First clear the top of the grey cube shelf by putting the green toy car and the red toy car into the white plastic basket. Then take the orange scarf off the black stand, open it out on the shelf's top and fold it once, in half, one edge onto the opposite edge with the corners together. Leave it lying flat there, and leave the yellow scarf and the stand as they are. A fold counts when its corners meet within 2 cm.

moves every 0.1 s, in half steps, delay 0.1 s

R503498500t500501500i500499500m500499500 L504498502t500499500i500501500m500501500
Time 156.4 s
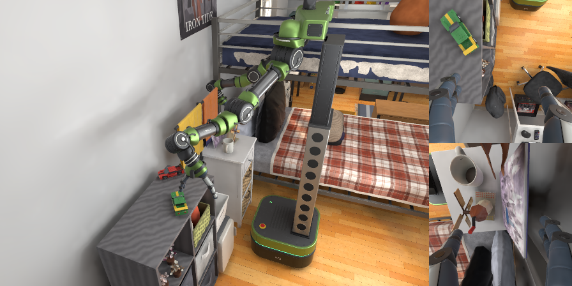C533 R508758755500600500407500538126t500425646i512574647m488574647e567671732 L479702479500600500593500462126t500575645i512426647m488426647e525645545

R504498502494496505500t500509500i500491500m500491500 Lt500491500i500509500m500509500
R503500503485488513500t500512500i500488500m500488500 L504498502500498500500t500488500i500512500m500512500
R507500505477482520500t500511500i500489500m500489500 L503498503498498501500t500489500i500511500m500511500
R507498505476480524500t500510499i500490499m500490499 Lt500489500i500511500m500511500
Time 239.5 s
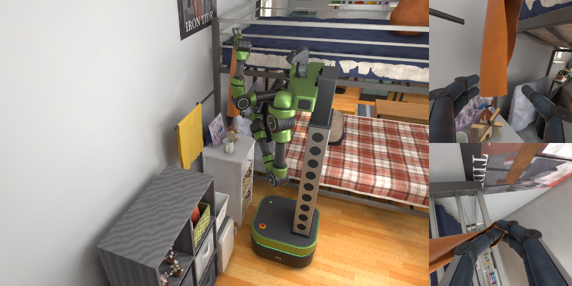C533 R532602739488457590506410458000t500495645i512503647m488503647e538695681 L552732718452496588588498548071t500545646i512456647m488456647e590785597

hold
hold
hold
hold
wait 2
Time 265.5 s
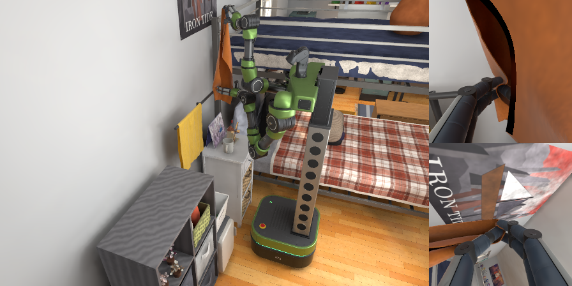C533 R515562703451455575523411462000t500496645i512503647m488503647e555656659 L500687716406489533530520593000t500505645i512496647m488496647e561768652

R460456434506472500500 L408452410489488502500
R460462436506472500500 L408462405487490501500
R461468441506472500500 L410466401487490501500
R461476444506472500500 L415472397487490501500
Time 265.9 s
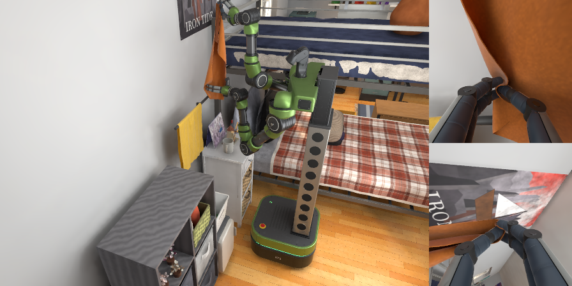C533 R507555692440453565529412463000t500496645i512503647m488503647e560649658 L483680700404490527523527593000t500505645i512496647m488496647e546762651

R464480447506474500500 L419476393489492499500
R464486449506476500500 L424480389489492499500
R464490449506476500500 L427480386489492499500
R463494452506476500500 L428484382487492501500
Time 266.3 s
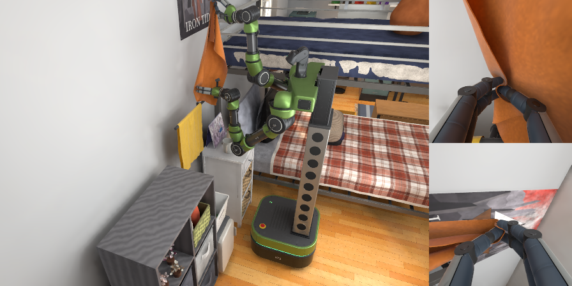C533 R500552682431452554534413465000t500496645i512503647m488503647e562647657 L469676682403492523519533592000t500505645i512496647m488496647e532758642

R465498454504476502500 L430486381487492501500
R466502455503476500500 L433488381487492501500
R466506455503476500500 L434486382487492501500
R465510457504478499500 L437488380487492501500
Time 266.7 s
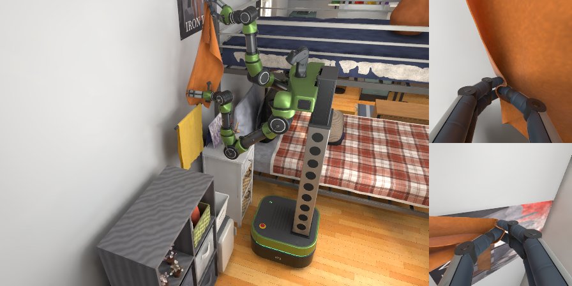C533 R493552673425450543539414469000t500496645i512503647m488503647e561647657 L456674661402493519515540590000t500505645i512496647m488496647e521754628

R466514458504478499500 L438488378486494499500
R466516458503478500500 L439490376487492498500
R467518457503478500500 L439490376487492498500
R466522455503480500500 L441492376489492499500
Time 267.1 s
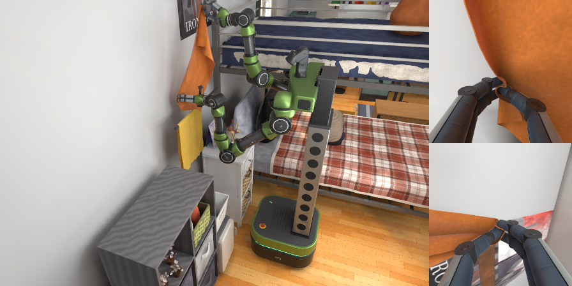C533 R486554665420450532543414472000t500496645i512503647m488503647e560650657 L445672640401495515511547588000t500505645i512496647m488496647e513750612

R469524455503480497500 L443494374487492501500
R469530455503480497500 L444494376487492501500
R469532455502480496500 L446496375486492499500
R469536455502480496500 L446496375486490499500
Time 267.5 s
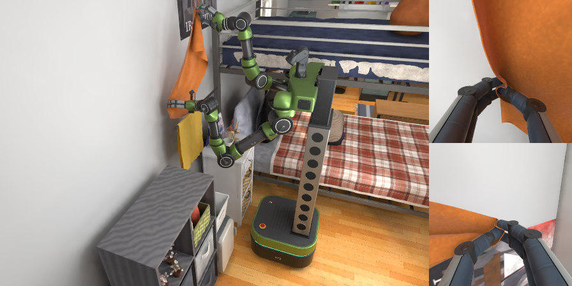C533 R479559657416450521545414476000t500496645i512503647m488503647e558653657 L434672618401497511508553584000t500505645i512496647m488496647e510746597

R469538455502480496500 L446498375486490499500
R469542453502480496500 L447498373486490499500
R469546453502482496500 L449502372485490498500
R471552451500482494500 L452504372485490498500
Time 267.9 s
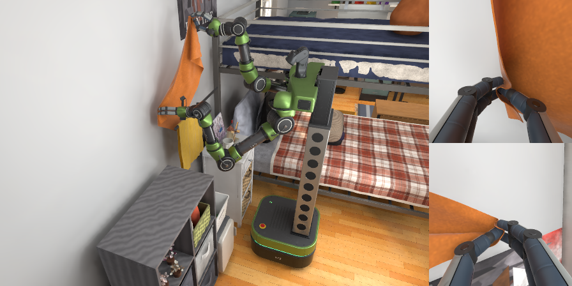C533 R473566648413452511545413480000t500496645i512503647m488503647e556658656 L424672596400498506504560580000t500504645i512496647m488496647e509741584

R472556450501482492500 L452508372483488496500
R471562449499482490500 L453510374483488496500
R472564447501482489500 L454512372480486496500
R472572447501482489500 L457514373480486496500
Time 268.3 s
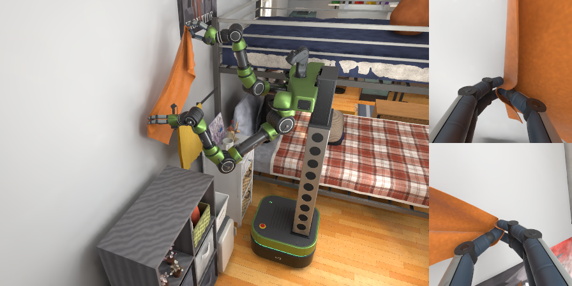C533 R467576639410457502542411485000t500496645i512503647m488503647e554664655 L415674574400501500501568574000t500504645i512496647m488496647e509736574

R475570447501484489500 L461516380480486496500
R484552464501488492500 L474510416
R494526481 L489504457493494498500
hold
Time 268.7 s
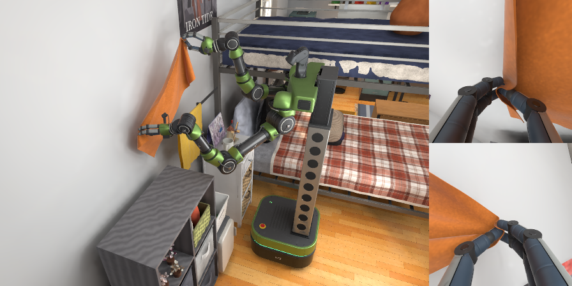C533 R462588630408462494538408488000t500496645i512503647m488503647e553669654 L408676555400503494498575567000t500504645i512496647m488496647e510732568

hold
hold
hold
hold
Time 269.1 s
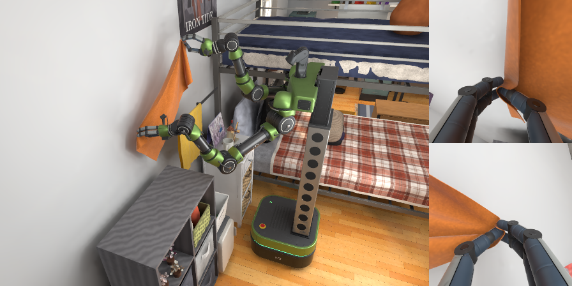C533 R462588631408463494538408488000t500496645i512503647m488503647e553669654 L408676554400503493497575566000t500504645i512496647m488496647e510731568

R493528480499494496500 L489506457493494498500
R484558461499490490500 L476514415486490496500
R477588443500484484500 L467520380481486493500
R473598436500484482500 L466524370478484493500
